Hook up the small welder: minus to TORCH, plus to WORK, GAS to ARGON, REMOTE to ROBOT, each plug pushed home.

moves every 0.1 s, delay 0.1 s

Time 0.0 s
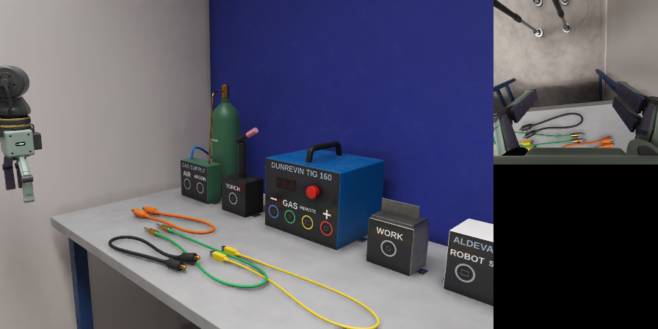C513 R377565476500600500439500579120e301542445

hold
B504498502
B514492506
B527484512
B540478518
B549473522
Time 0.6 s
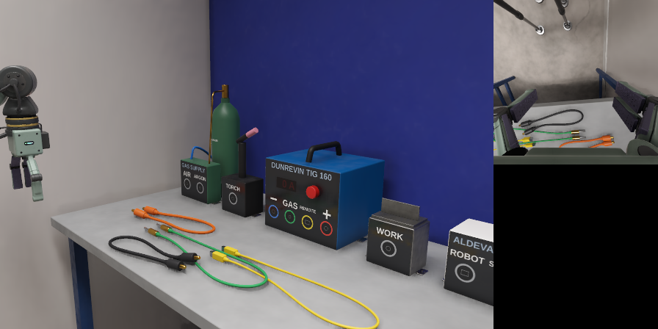C513 R384564479500600500436500577120e310542445

B552472523
B550473522
B545475520
B536480516
B522488510
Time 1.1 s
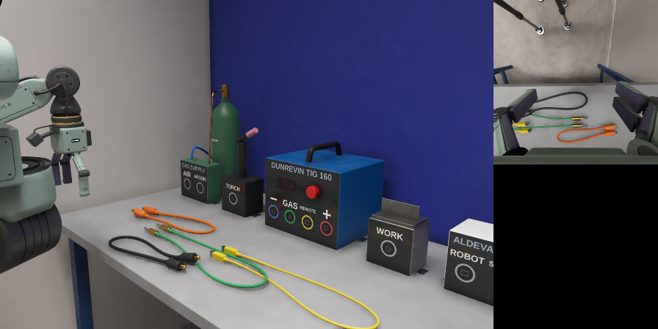C513 R404565488500600500431500572120e332542448

hold
hold
hold
hold
hold
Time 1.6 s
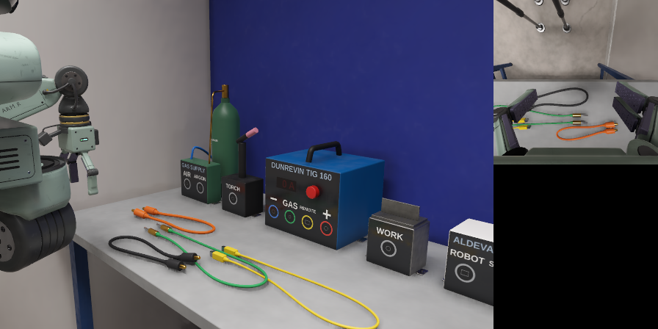C513 R404565489500600500430500572120e333542449

hold
R500500500500500500460
R501501504500497500460e500495498
R502503508501494499460e500489495
R504504514502489499460e501481493
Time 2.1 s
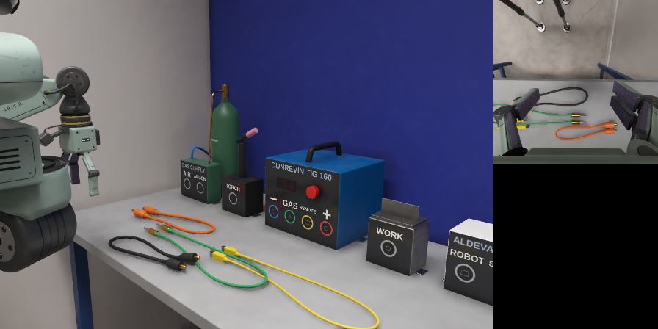C513 R405565491500600500427500569107e333540448

R506505519502485498460e503474492
R507507523502482498460e506473493
R507507525503481498460e507480499
R507507524504481498460
R508507525504480498460
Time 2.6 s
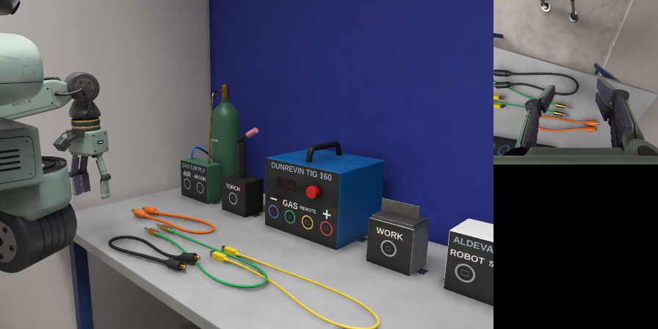C513 R408569502502600505410500543061e336529447

R508507524504481499466
R508507525504481499500e508500515
R508507524503481499500
R507508524503481499500
R507508525504480500500
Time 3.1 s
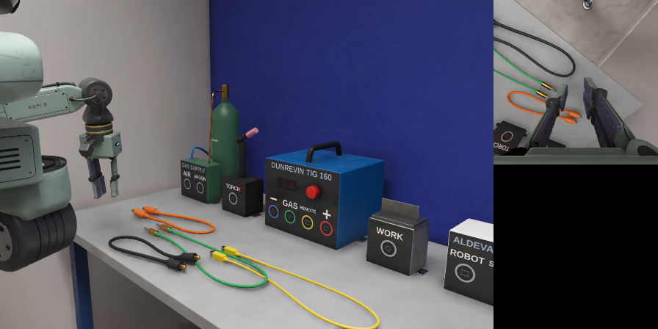C513 R412573515501599511400500509027e341528454

R508507525504480500500
R508507525504481500500
R507507524504481500500e511507519
R507508525504481501500e512509521
R507508525504481501500e514503519
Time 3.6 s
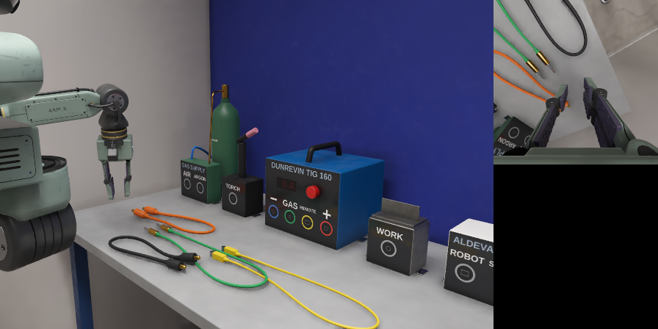C513 R416577528496599516404500474027e347528464

R507507524503481501500e516495516
R507507523503481501500
R507507524504481502500
R507507524504481502500
R507507525503481502500
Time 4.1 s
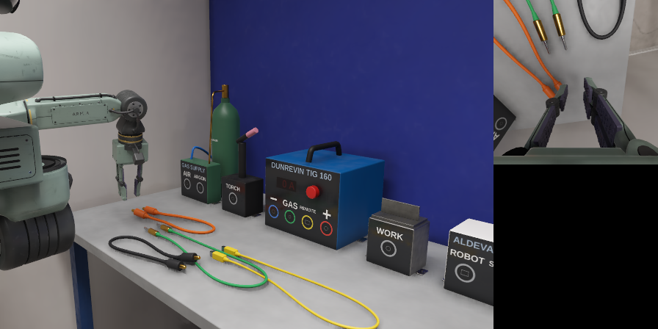C513 R419580541486597518419500442027e357526473

R507508524503481502500
R507510524503481502500e524499517
R507511523503482502500
R506511520502484502500
R505510516502487502500
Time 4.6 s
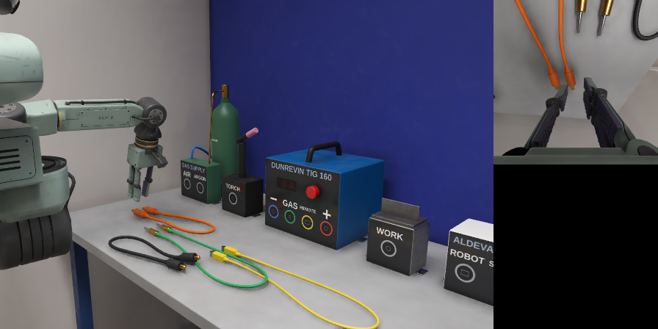C513 R423586553477596516442500418027e369527483

R503508512502491501500
R502505507501495501500
R501502503
R501500501500499500500
hold
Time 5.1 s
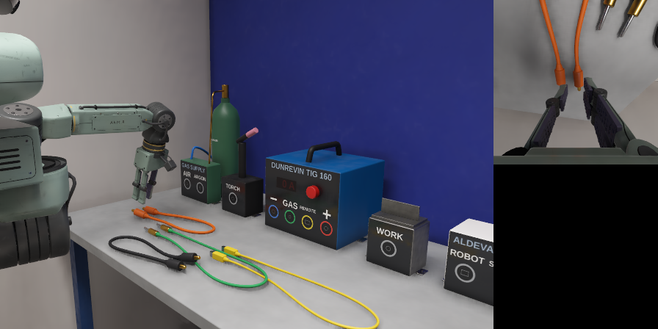C513 R424588557474596514450500413027e373529486

hold
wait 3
R500502499501499501500
R500504499502498503500
R501507498504496506500
R502509496505495509500
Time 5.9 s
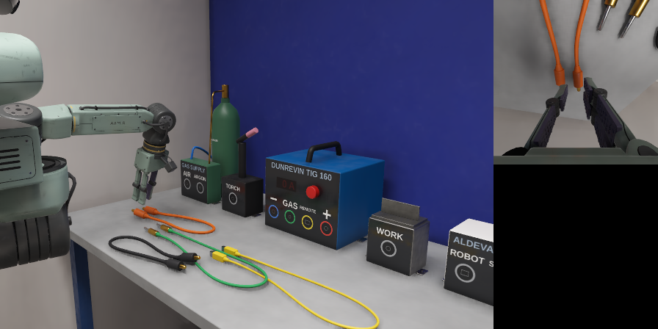C513 R424589557471594516452500412027e374529486

R502514496504495509500e511497505
R501518497503496506500e509501505
R500520498502497503500e505505504
R500519499
R500513500
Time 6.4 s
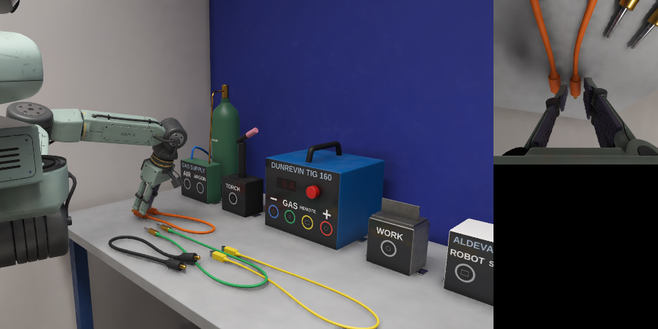C513 R424598555460590519459500409027e378530489

R500509500
hold
hold
R500501500500500500473
hold
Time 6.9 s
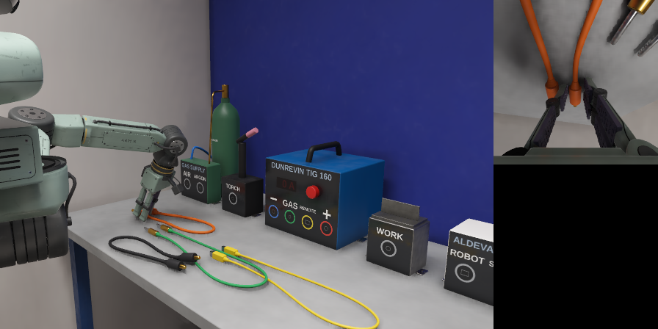C513 R424600555460590519459500409027e378531489

hold
hold
hold
hold
hold
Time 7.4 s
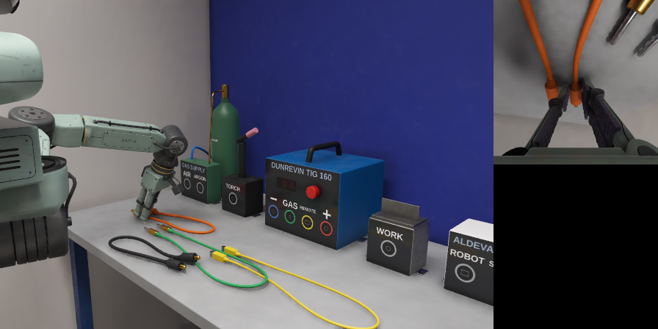C513 R424600555460590519459500409021e378531489

hold
R500493500
R501483500500501500500
R506472497500505500500
R512467494499509499500e501482493
R519476491499514499500
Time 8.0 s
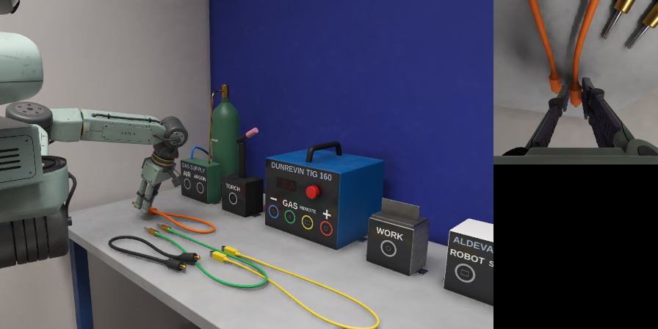C513 R427591554462590521452500412021e378526487

R524490488499517498500e497501499
R526498487499519498500e494512503
R526499487498520498500
R526499488498520499500
R527500487498520499500
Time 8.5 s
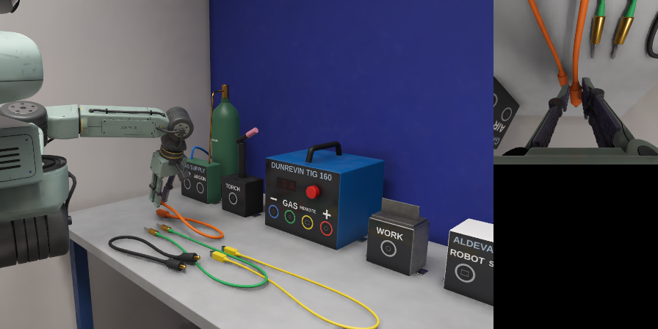C513 R440588547473591530426500433021e376528487

R527500487498520498500
R527499488498519498500
R527498488497519499500e503501501
R527499487497520499500e504500502
R528498486498521499500e504502502
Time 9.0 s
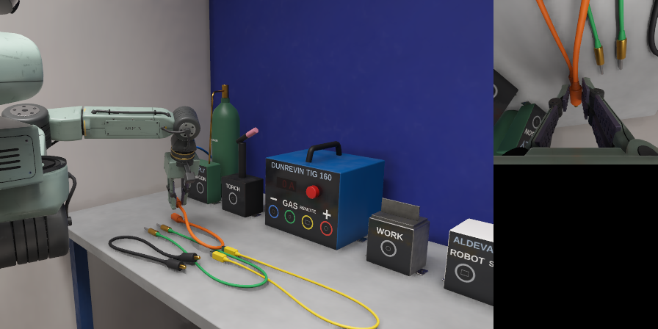C513 R454587541486593534407500464021e378530488

R527498486498520499500e504503503
R527500486497520499500e506505504
R527499487497519499500e507504505
R527499487498520500500e508505505
R526499487498520500500e509505505
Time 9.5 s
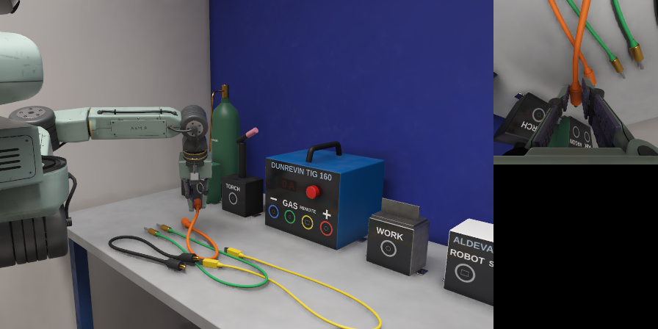C513 R469587534500594533400500500021e381531491

R526499486498519500500e510505505
R527498486497519500500e512505506
R527499486497520500500e514505506
R527500487498520500500
R527500486498520501500
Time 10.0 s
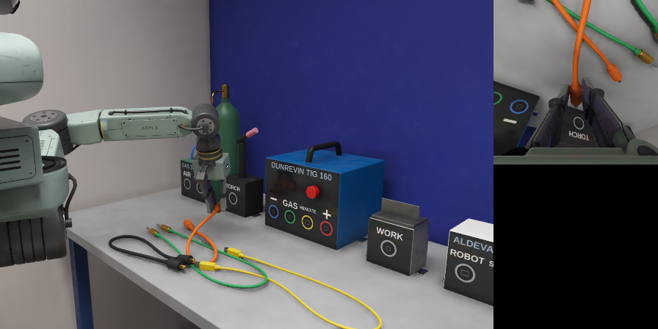C513 R483586527510596527406500535021e388534494

R527499485498520501500
R526498486498519501500
R526499487498519501500e518503505
R527502490498518501500e521503505
R526506496499516501500e522505505
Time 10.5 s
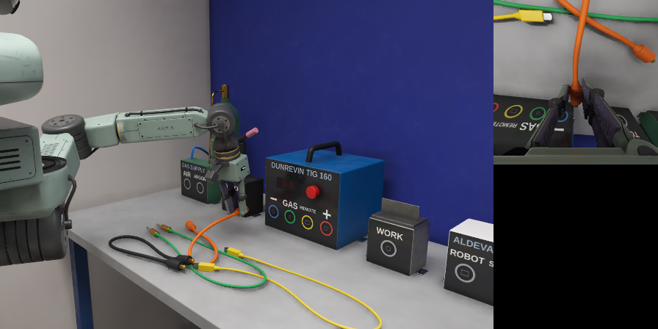C513 R497586520516597519424500565021e398536497

R524511505499510500500
R520513512
R514509513
R510503510501500500500
R506500505
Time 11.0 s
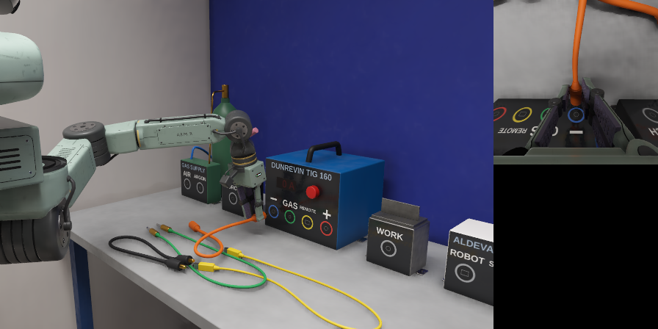C513 R507591525518597517430500572021e407541499

hold
hold
R499499500
hold
hold
hold
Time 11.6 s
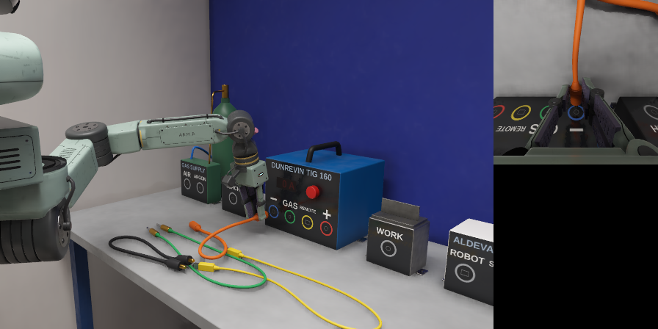C513 R507591525518597517430500572021e408541499

R500499501500501501500
R501499502
R502499503499501501500
R503499504499501501500
R504499504
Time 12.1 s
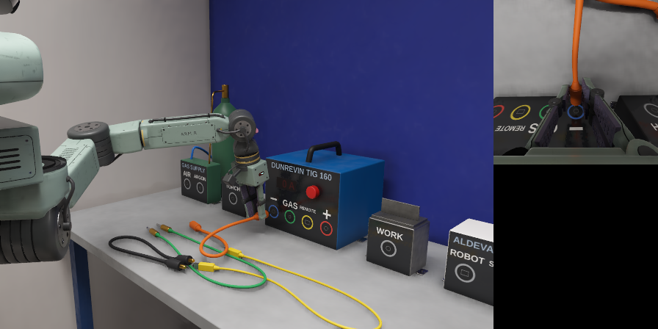C513 R508590526516597516432500573021e409541499

R504500503
R504500504
R504500504
R504500503
R504500503
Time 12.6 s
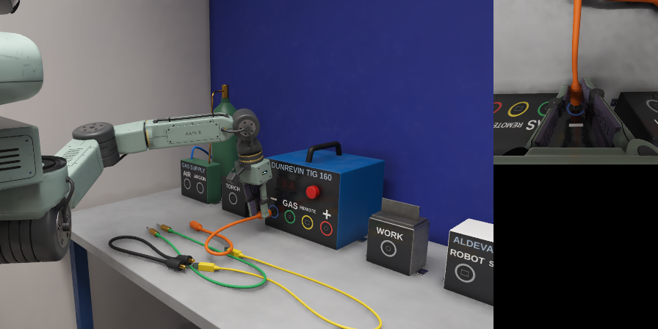C513 R510590528516597516432499573021e412541499

R504500504
R504500504e504497499
R504499504
R504500504
R505500505
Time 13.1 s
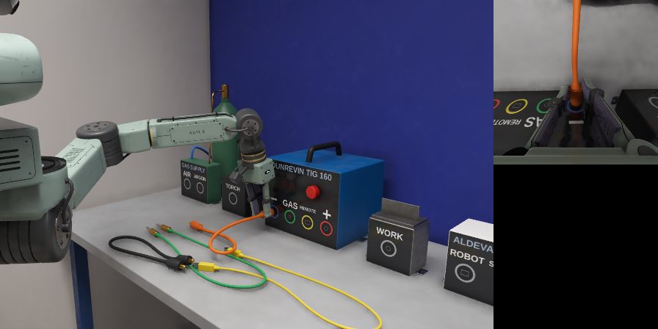C513 R511590530516598515432500573021e414540499

R505500505
R506500506
R507500507
R508500507
R508500508
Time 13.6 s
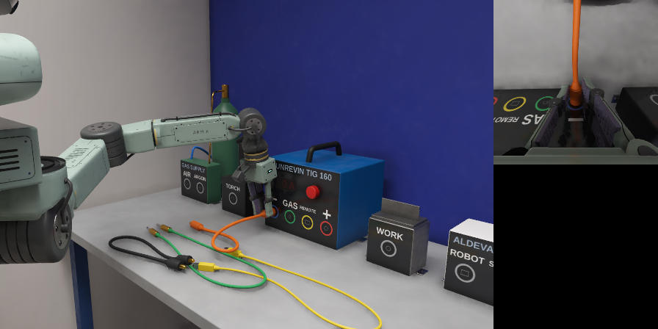C513 R513590531515598515432499573021e417541499

R507500507502500498500
R507500507
hold
R506499506
R506499506
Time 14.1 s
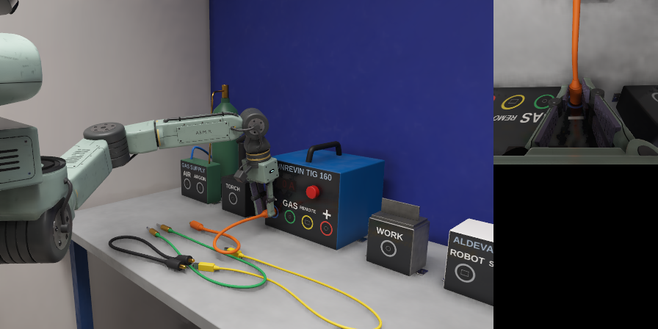C513 R514591532514598515431499573021e418541499

hold
hold
R504499504
R504499503
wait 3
R501499501
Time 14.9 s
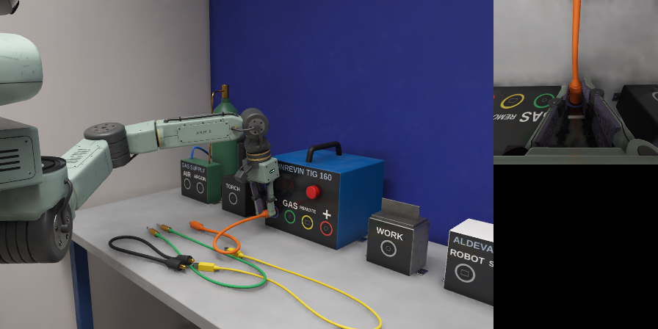C513 R514591532515598515431499573021e418541499

R499499499
hold
hold
hold
R500499499500500500514
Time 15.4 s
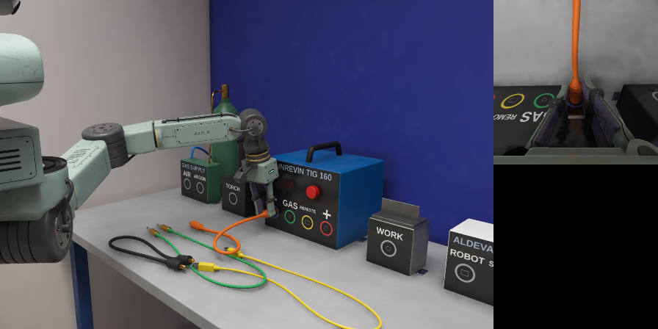C513 R514591532516597516431499573021e417541499

R500499500500500500507
hold
hold
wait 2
R500496499
R498489497
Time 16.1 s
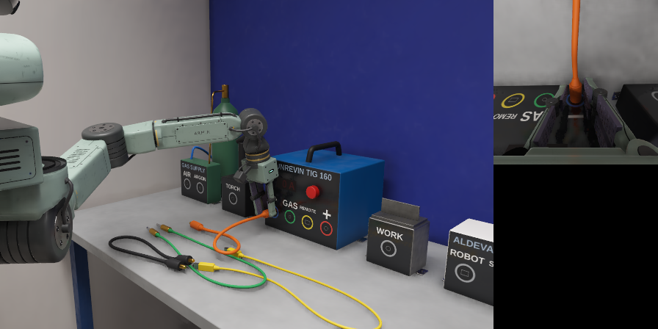C513 R514590532516597516431499573028e417541499

R493480495500499500500e494487498
R487471494500495500500e491481496
R484473496500490500500e489482496
R482486498499485500500e488488497
R481498501499482501500
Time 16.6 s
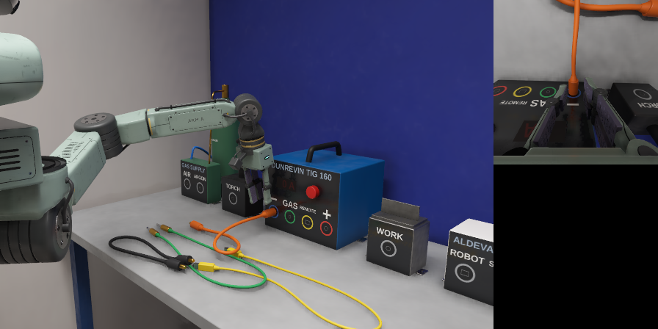C513 R508579530515597518424499565028e412534498

R480503502499481501500
R481502502499481501500
R481502502500481500500
R482503501500481500500
R482503502499481501500e491494497
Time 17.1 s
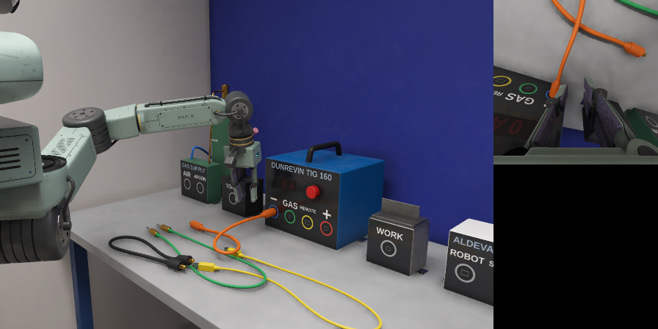C513 R498580530508597521407500536028e406532497

R482503502499481501500e492493497
R482502502499481500500e491495497
R481502501499481500500
R481503501499482500500
R481503501500481500500
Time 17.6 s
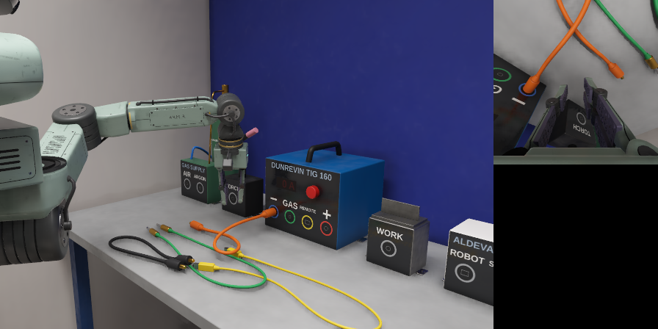C513 R489581531500598521400500502028e401530495

R481503502499481500500
R482502502499481500500e492495497
R481502502499481500500
R481503501500481500500
R481505501499481500500
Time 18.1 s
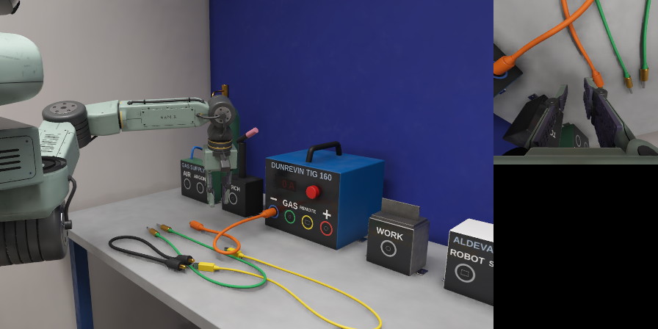C513 R479583532494598519405500467028e396528494

R482507500499481500500
R483509500499482500500
R484510501500483500500e492499498
R486509502500485500500e493498498
R489506501500489500500
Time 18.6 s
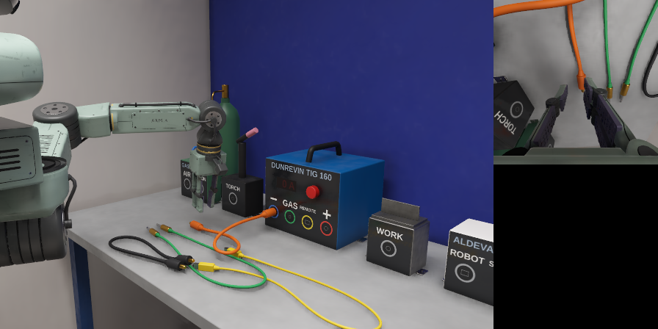C513 R470587532488598515421500439028e391528493

R493504500500493500500
R497503500500496500500
R499501500
hold
hold
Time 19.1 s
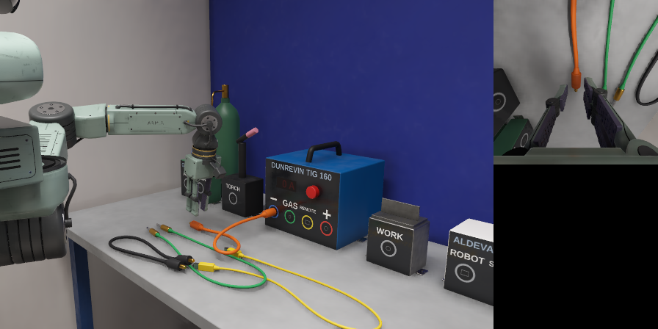C513 R467589532487598514427500431028e390529493

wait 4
R500505500499501499500
R500511499497502498500
R499519499497502497500
R499523499497501497500
R500522500
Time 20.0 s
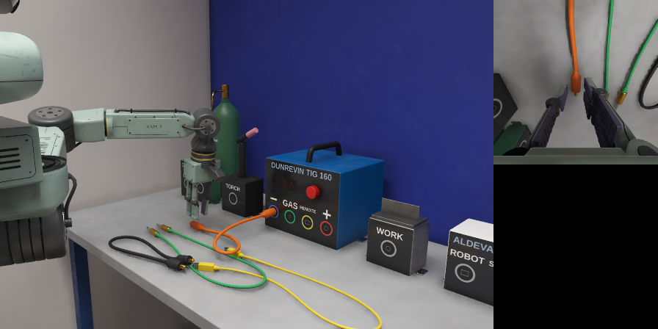C513 R467594532490599511426500433028e388534494

R501519500e500507502
R500513499
R500508500
R499504500
R500502500500501500500
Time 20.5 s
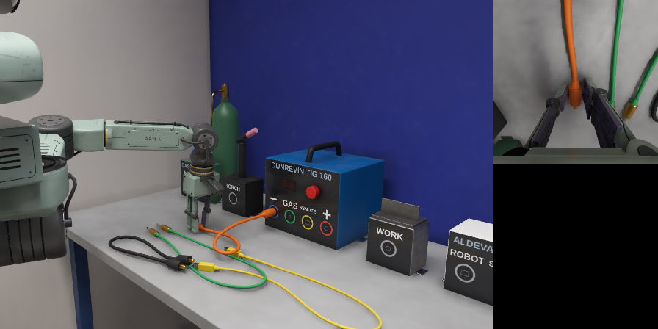C513 R467602532491599510426500433028e388537494

hold
hold
R500500500500500500472
hold
hold
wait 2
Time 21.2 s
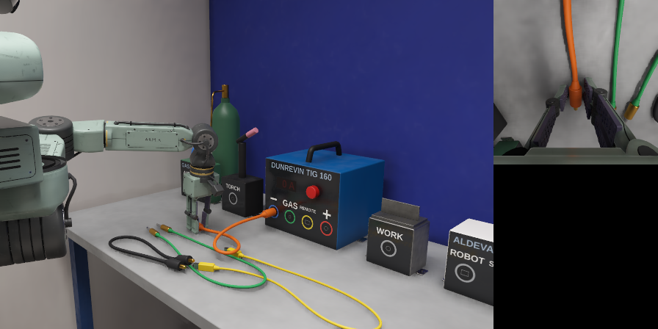C513 R467602532491599510425500434025e387537494

hold
hold
hold
hold
hold
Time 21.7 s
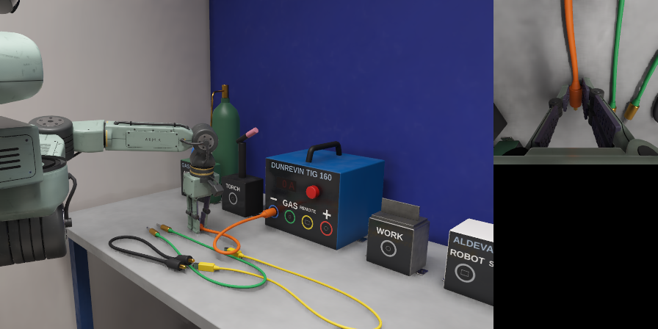C513 R467602532491599510425500434020e387537494

R500492501
R500483501500501500500
R501476503500506500500
R501475505500512500500
R502483507500516501500e501493498
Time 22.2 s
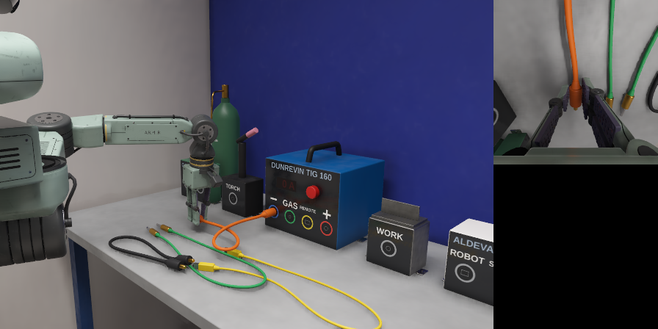C513 R467593533492599510420500440020e388534494

R502493508500518501500e501497499
R503499508500519500500e500502500
R502499508500520500500
R502499508500520500500
R503499508500519500500
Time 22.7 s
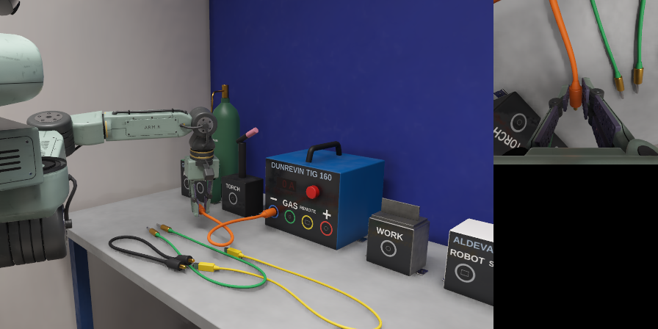C513 R468591537496599512404499471020e388535494

R503499508501520500500
R502499508501520500500e498502501
R501499509500520500500e498502500
R502499509500519499500
R503499508500519499500
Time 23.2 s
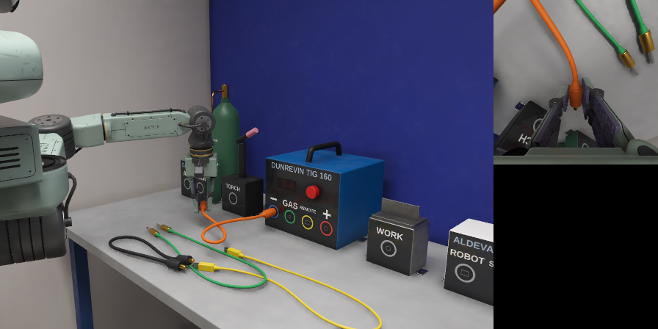C513 R469591542501599513400500506020e388537494

R502498508500520500500
R502498508500520500500
R503499508500520500500e502503501
R503499508501519500500e502502501
R502499508501520500500e502503501
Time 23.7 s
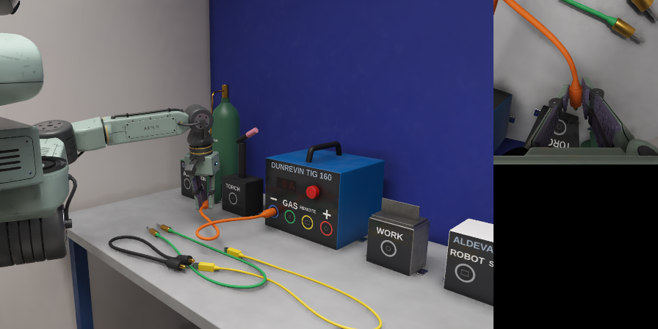C513 R471590546506599513409500541020e388539495

R502499507500519500500e502504502
R502499508500520500500e504504502
R504500509500519500500
R507503511500516500500
R513504515500510500500
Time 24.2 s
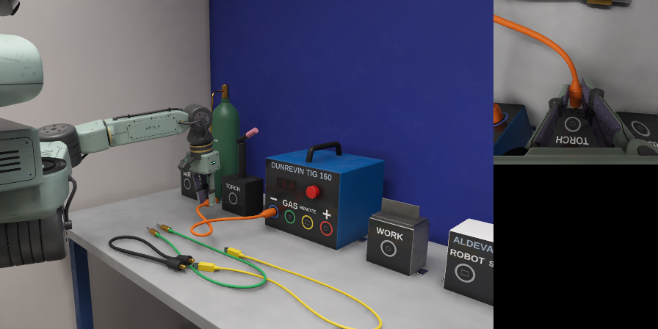C513 R473590551510599510427500569020e391542497

R516506517501505500500
R515505515
R511502510
hold
hold
